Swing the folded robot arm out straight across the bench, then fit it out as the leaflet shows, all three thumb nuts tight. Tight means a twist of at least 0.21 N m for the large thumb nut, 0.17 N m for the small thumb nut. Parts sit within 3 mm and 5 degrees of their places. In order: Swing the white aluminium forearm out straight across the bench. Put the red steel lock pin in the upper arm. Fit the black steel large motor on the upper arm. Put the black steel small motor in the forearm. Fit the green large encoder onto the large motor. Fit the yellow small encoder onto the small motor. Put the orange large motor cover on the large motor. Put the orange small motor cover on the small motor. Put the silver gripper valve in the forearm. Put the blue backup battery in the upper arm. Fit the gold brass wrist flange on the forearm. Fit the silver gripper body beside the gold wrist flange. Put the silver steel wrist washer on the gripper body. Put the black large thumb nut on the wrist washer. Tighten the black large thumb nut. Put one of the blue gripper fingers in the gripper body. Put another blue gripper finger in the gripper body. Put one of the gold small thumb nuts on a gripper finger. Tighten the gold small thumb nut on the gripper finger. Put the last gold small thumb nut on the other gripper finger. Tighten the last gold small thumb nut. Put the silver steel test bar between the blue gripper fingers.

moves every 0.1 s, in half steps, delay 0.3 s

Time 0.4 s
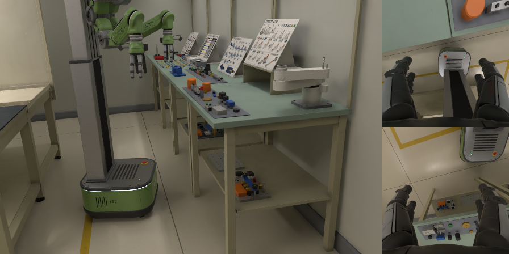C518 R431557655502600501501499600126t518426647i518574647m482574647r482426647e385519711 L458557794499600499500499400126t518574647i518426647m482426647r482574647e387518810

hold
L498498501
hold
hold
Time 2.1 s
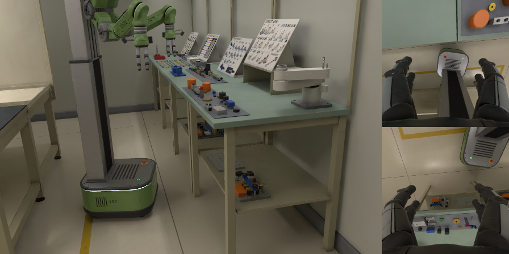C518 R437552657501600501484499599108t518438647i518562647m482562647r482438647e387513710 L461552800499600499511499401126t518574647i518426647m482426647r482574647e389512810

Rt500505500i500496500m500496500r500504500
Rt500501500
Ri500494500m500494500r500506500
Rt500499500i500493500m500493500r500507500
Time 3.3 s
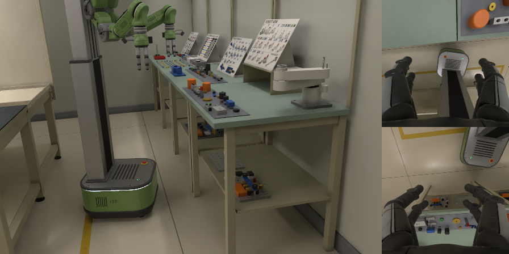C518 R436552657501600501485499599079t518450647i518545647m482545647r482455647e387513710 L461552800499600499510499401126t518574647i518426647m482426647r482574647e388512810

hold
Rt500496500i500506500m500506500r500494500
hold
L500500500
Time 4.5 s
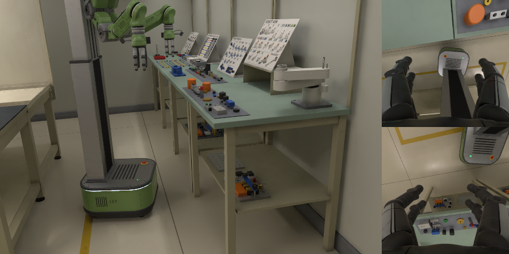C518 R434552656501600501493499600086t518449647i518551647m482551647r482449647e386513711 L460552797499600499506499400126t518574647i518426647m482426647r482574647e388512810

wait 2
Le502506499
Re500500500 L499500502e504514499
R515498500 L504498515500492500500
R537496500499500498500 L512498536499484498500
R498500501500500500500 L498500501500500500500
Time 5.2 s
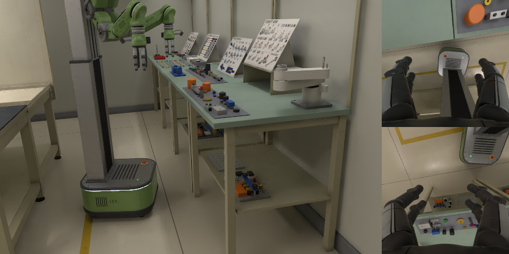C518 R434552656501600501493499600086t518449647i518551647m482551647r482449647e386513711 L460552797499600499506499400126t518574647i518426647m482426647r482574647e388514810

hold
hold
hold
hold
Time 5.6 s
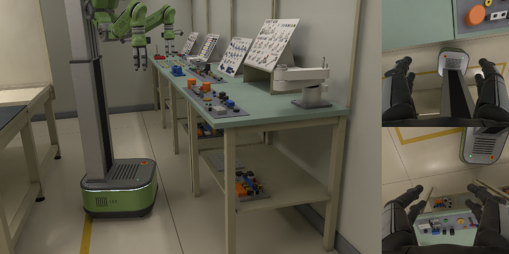C518 R434552656501600501493499600086t518449647i518551647m482551647r482449647e386513711 L460552798499600499507499400126t518574647i518426647m482426647r482574647e388514810

hold
R502500501500496500500
R510500499500484500500
R524502497500468500500
R541504497500452500500
R498500501500500500500
hold
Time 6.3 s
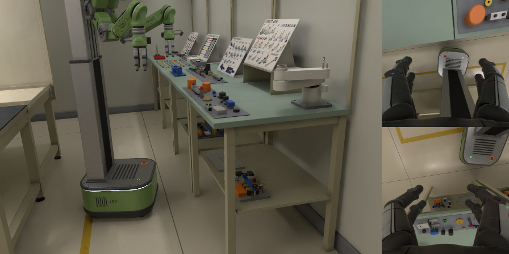C518 R436552656501600501485499599086t518449647i518551647m482551647r482449647e387512709 L460552798499600499507499400126t518574647i518426647m482426647r482574647e388514810

hold
hold
hold
R513498486499500498500 L504500515500492500500
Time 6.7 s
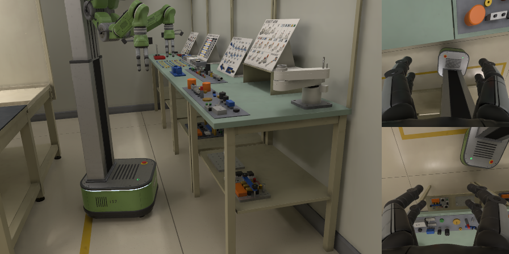C518 R436552656500600501483499599086t518449647i518551647m482551647r482449647e387512709 L460552798499600499507499400126t518574647i518426647m482426647r482574647e388514810

R530500473499500496500e524496474 L511500532500484500500
R550500463e538492460 L519500551500476500500
R566496462499498498500 L522500569502468499500
R563494472500490500500 L521500579502464499500
R548492486499480498500 L518500584500462500500
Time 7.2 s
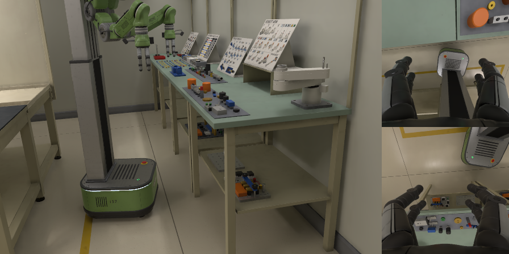C518 R441553652502600501483499599086t518449647i518551647m482551647r482449647e392512704 L462552802499600499514499401126t518574647i518426647m482426647r482574647e390514810

R539492497499470498500 L511498588500462500500
R536492502499464498500e512498492 L503498591502462499500e511488509
R534492503498462499500 L497498590502462499500
R532492503498464499500 L492500590502462499500
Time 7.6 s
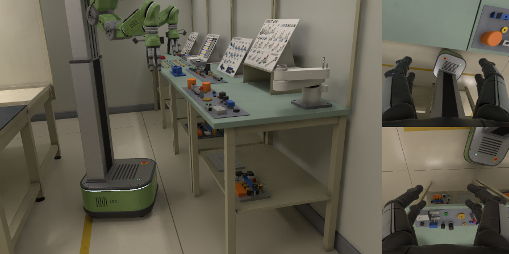C518 R453552646502600502473498596086t518449647i518551647m482551647r482449647e400510697 L466552819499600498540499408126t518574647i518426647m482426647r482574647e394514811

R531494506500464500500 L486502589502462499500
R532492510500462500500 L480500589502462499500
R532492510499462498500 L473500589502464499500
R530492512499464498500 L467498588502464499500
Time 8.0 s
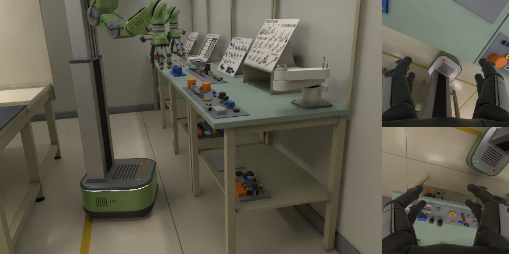C518 R460550647501600502448499586086t518449647i518551647m482551647r482449647e404508695 L465552838499600498564499423126t518574647i518426647m482426647r482574647e397513814

R529490513499464498500 L460498586502462499500
R527490513500462500500 L455498582502462501500
R527490513500462500500 L447500577502462501500
R525492516500464500500 L442500575502462501500
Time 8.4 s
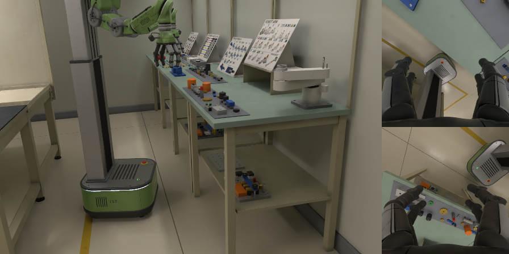C518 R467549650501600502427499568086t518449647i518551647m482551647r482449647e408505694 L459552856500600498582498443126t518574647i518426647m482426647r482574647e398513817

R525494516499464498500 L437500572502462499500
R525494516501462498500 L430500568502464499500
R523492514502462499500 L426500561501464502500
R523490516500462500500 L422500555501462502500
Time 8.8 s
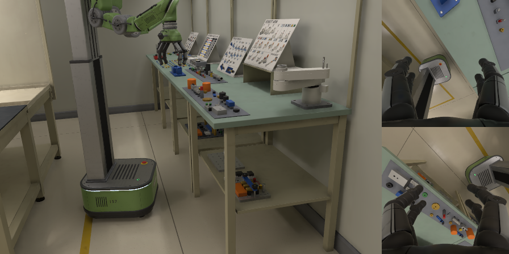C518 R472548653500600502411499546086t518449647i518551647m482551647r482449647e411503693 L448553872501600498595499469126t518574647i518426647m482426647r482574647e397513821

R522492519499464498500 L419500550502462501500
R522492519499464498500 L416502547502462501500
R521494517500464500500 L414502541501462502500
R521494517500462500500 L412500535501462502500
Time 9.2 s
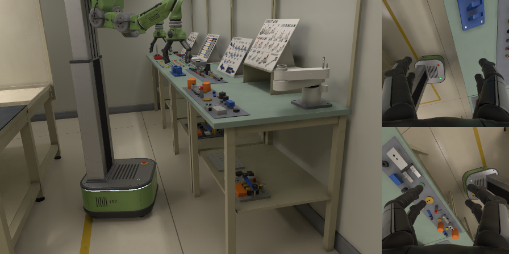C518 R477546656499600502402499519086t518449647i518551647m482551647r482449647e414501694 L432553885501600498600499496126t518574647i518426647m482426647r482574647e394514823

R522494519500462500500 L411500530501464502500
R520494519499464498500 L407500524501462502500
R520492519499464498500 L405498519501462502500
R519492522502462499500 L406498514501464502500
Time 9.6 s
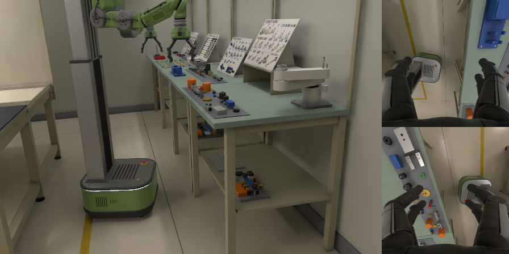C518 R482545659498600502400499491086t518449647i518551647m482551647r482449647e418498694 L414553893502600499597499524126t518574647i518426647m482426647r482574647e391514824

R521492521502462499500 L405500508500462500500
R520494519500464500500 L407500502500462500500
R521494521499464498500 L412498496501466502500
R521494523499464498500 L423498493501470502500
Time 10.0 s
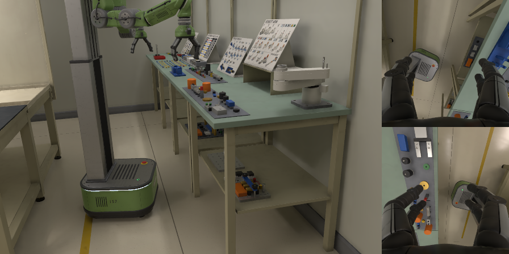C518 R486544664498600502407499464086t518449647i518551647m482551647r482449647e420496695 L395553897502600499587499550126t518574647i518426647m482426647r482574647e388514824

R521494523500462500500 L441498492501476502500
R519494524500462500500 L459500493501484502500
R519494524500464500500 L478500496
R520494526500464500500
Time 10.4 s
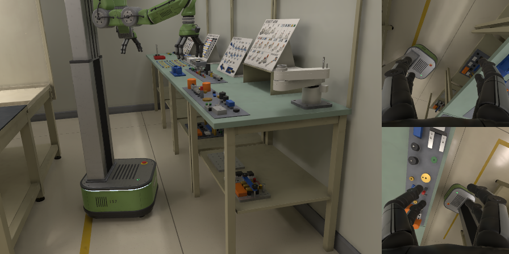C518 R491543668498600501420499441086t518449647i518551647m482551647r482449647e423494696 L377553896502600500572498569126t518574647i518426647m482426647r482574647e386514824

R520494526502462499500 L498500501498500501500
R518496526501462498500
R518496528499464498500
R519496530500464500500
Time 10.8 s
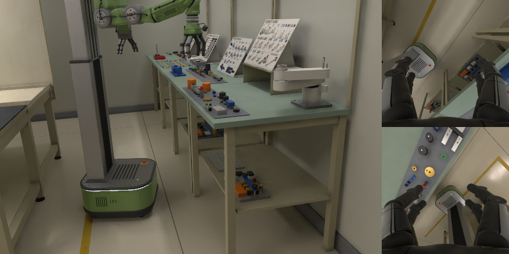C518 R495542673497600500439498421086t518449647i518551647m482551647r482449647e426491697 L374553895502600500569499573126t518574647i518426647m482426647r482574647e385514824

R520496527500466500500
R517496524500470500500
R512498520502476499500
R508498514501484498500
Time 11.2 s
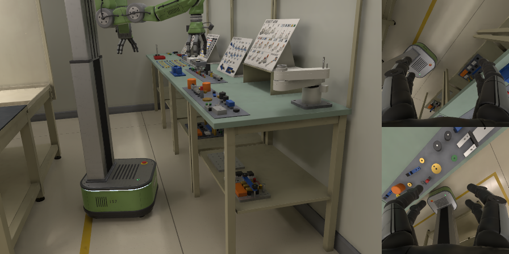C518 R500541678497600500463499407086t518449647i518551647m482551647r482449647e429490699 L374553895502600500568499573126t518574647i518426647m482426647r482574647e385514824

R502500508499492498500
R499498502
hold
hold
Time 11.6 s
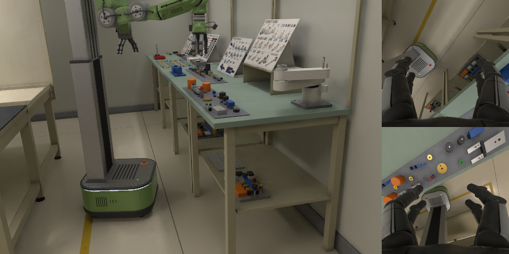C518 R503541682497600500478499402086t518449647i518551647m482551647r482449647e431489700 L374553895501600500568499573126t518574647i518426647m482426647r482574647e385514824

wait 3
L496498499
R496498499
hold
hold
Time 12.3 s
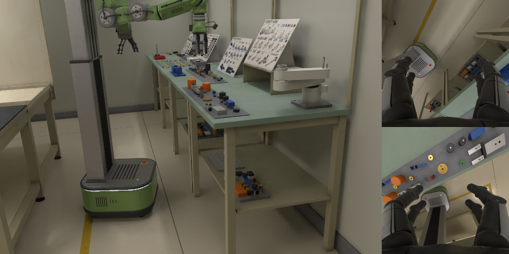C518 R503541682498600499478499402086t518449647i518551647m482551647r482449647e431489700 L374553895501600500569499573126t518574647i518426647m482426647r482574647e385514824

hold
B501499500
B504495501
R499500498 B509489503
B515483505
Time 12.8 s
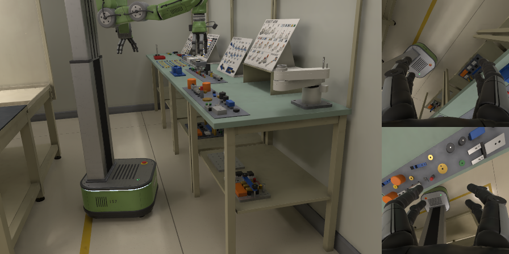C518 R503541682498600499478499402086t518449647i518551647m482551647r482449647e431489700 L373553895501600500568499573126t518574647i518426647m482426647r482574647e385514824

B520477507
B525472508
B529467510
B533463511
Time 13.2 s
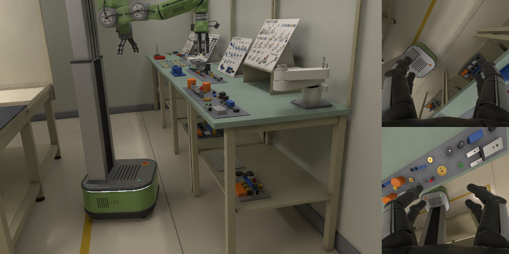C518 R507540679498600499479499402086t518449647i518551647m482551647r482449647e437489694 L376553890502600499568499574126t518574647i518426647m482426647r482574647e390514817

B536459512
L499500498 B540455513
B542452515
B545450515
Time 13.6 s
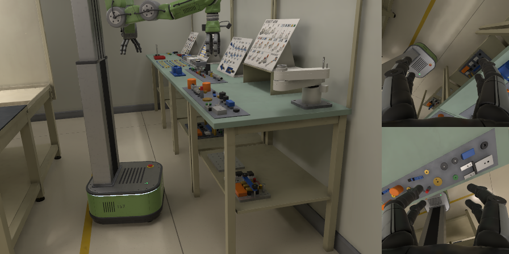C518 R523541667498600499482499402086t518449647i518551647m482551647r482449647e453489681 L385553875502600500565499576126t518574647i518426647m482426647r482574647e402514802

B547447515
B548446516
R499500498 B548445517
B549445516
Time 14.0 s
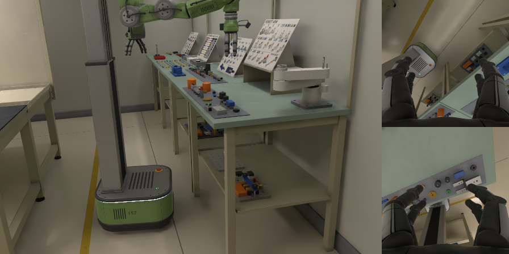C518 R545541653498600499486499401086t518449647i518551647m482551647r482449647e475489663 L398553855502600500562499578126t518574647i518426647m482426647r482574647e418514782

B548445516
B547447516
B546448515
B544451514
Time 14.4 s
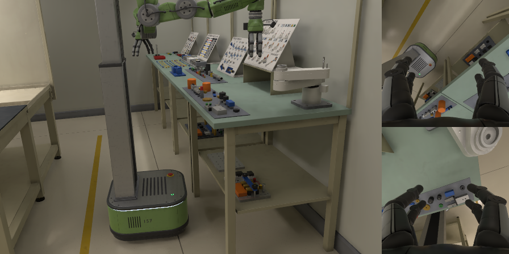C518 R571541638498600499491499400086t518449647i518551647m482551647r482449647e500489645 L414553833502600500558499581126t518574647i518426647m482426647r482574647e438514761

B541454514
B537457513
B534461511
B530466510
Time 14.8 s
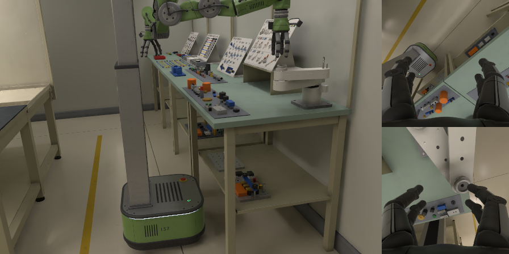C518 R595541625498600499495499400086t518449647i518551647m482551647r482449647e523489630 L430553813501600500555499584126t518574647i518426647m482426647r482574647e456514743

B526471509
B521475507
B517481505
B512487504
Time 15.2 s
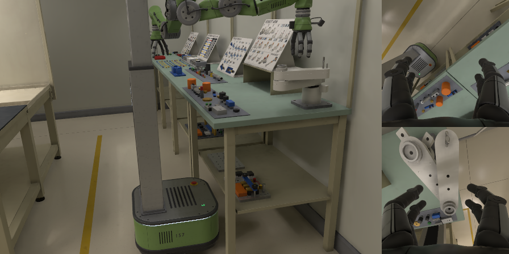C518 R613541617498600499499499400086t518449647i518551647m482551647r482449647e540489619 L442553798501600500552499585126t518574647i518426647m482426647r482574647e469514730

B506493503
hold
hold
hold
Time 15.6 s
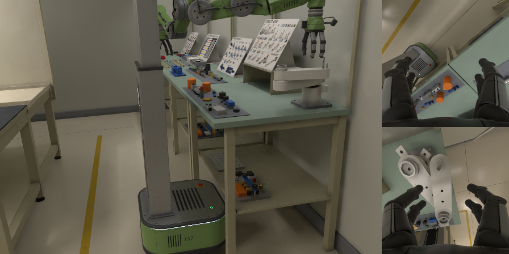C518 R622541613498600499500499400086t518449647i518551647m482551647r482449647e547489615 L448553792501600500551499586126t518574647i518426647m482426647r482574647e475514725

hold
hold
hold
hold
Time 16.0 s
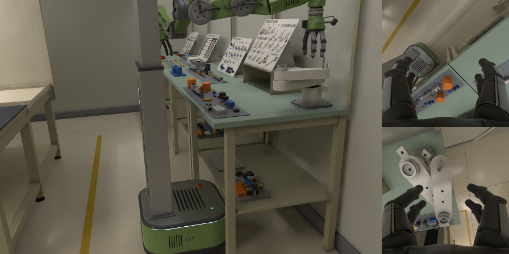C518 R621541614498600499500499400086t518449647i518551647m482551647r482449647e547489616 L447553793502600500550499586126t518574647i518426647m482426647r482574647e475514726

hold
hold
hold
R497518505
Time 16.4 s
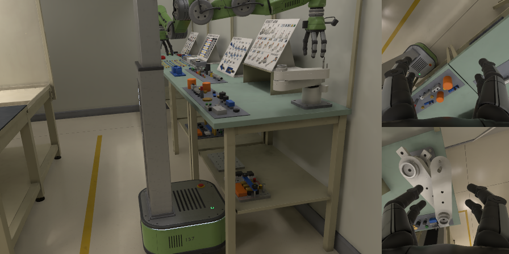C518 R622541613498600499500499400086t518449647i518551647m482551647r482449647e547489615 L448553792501600500551499586126t518574647i518426647m482426647r482574647e475514725

R498538509
R499554513501498498500
R499558513501498498500
R496558509
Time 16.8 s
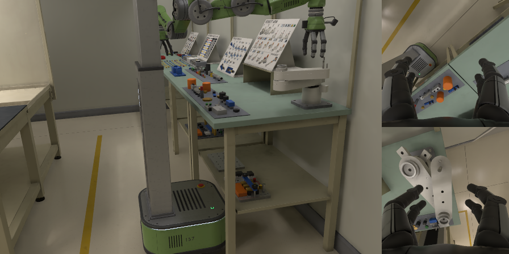C518 R621544614498600499500499400086t518449647i518551647m482551647r482449647e547491616 L447553792502600500550499586126t518574647i518426647m482426647r482574647e475514725

R497550503
R498542501
R499532498
R499518498
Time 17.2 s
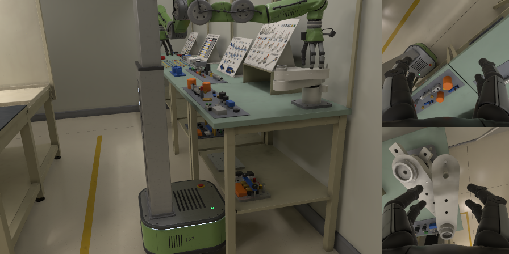C518 R621556617498600499501499400086t518449647i518551647m482551647r482449647e546497617 L448553792502600500550499586126t518574647i518426647m482426647r482574647e475514725

hold
hold
hold
Rt500507500i500496500m500496500r500504500
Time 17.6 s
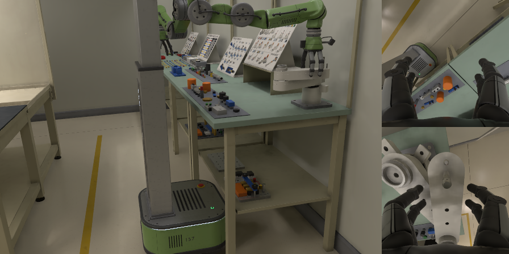C518 R622562617498600499501499400086t518449647i518551647m482551647r482449647e546499617 L448553792502600500550499586126t518574647i518426647m482426647r482574647e475514725

Rt500513500i500490500m500490500r500510500
Ri500489500m500489500r500511500
Ri500489500m500489500r500511500
Rt500503500i500489500m500489500r500511500
